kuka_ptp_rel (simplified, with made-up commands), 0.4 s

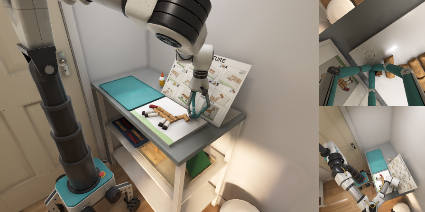R joints 48 73 -81 106 68 -64 -71, 438 -457 29, 0 0 -100, -31 95 0, 3, tips 0 -8 199, 7 4 200, -7 4 200. Torso joints 544. Base. Camera -179 -805 532, 61 57 -55, 68 -73 0

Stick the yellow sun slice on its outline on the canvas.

PTP_REL {A1 -0.14, A2 -0.06, A3 0.01, A4 0.87, A5 -0.52, A6 -0.27, A7 1.00}
GRIP(3.2)
